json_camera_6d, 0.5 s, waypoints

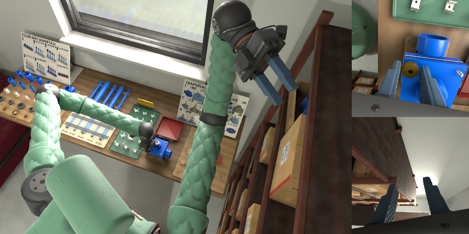R 212 -49 501, 41 83 -38, 20 -49 -85, 40. L -162 189 1506, -1 55 84, 45 -75 49, 31. Base. Camera 1482, 1 -55 -84
{"right": {"position": [0.212, -0.049, 0.501], "rotation": [0.892, -0.269, 0.363, 0.198, -0.489, -0.849], "gripper": 0.040}, "left": {"position": [-0.162, 0.189, 1.506], "rotation": [-0.895, -0.377, 0.240, 0.447, -0.748, 0.490], "gripper": 0.031}, "base": [0.000, 0.000, 0.000]}

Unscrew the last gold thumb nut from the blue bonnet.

{"right": {"position": [0.212, -0.049, 0.501], "rotation": [0.892, -0.269, 0.363, 0.198, -0.489, -0.849], "gripper": 0.040}, "left": {"position": [-0.162, 0.188, 1.506], "rotation": [0.029, -0.836, 0.547, 1.000, 0.026, -0.013], "gripper": 0.031}, "base": [0.000, 0.000, 0.000]}
